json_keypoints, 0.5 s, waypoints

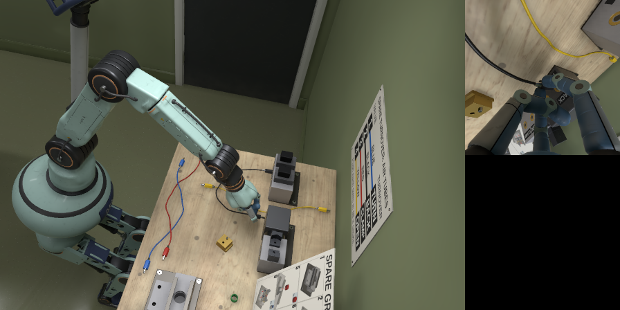R 549 -114 51, 46 -3 -89, 89 -5 46, 17, tips 0 28 101, 11 2 144, -11 2 144. Camera 453 -812 1137, 1 65 -76, 99 10 10
{"arm": {"points": [494.1, -110.3, 157.7, 532.3, -113.3, 42.5, 565.3, -115.1, 59.5], "thumb": [0.0, 27.8, 100.8], "index": [10.6, 1.6, 144.0], "middle": [-11.0, 2.0, 144.0]}}

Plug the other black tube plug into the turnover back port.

{"arm": {"points": [504.0, -111.4, 157.8, 543.5, -114.4, 43.2, 574.1, -116.2, 59.0], "thumb": [0.0, 27.7, 100.8], "index": [-9.2, -0.2, 133.1], "middle": [8.8, 0.1, 133.0]}}
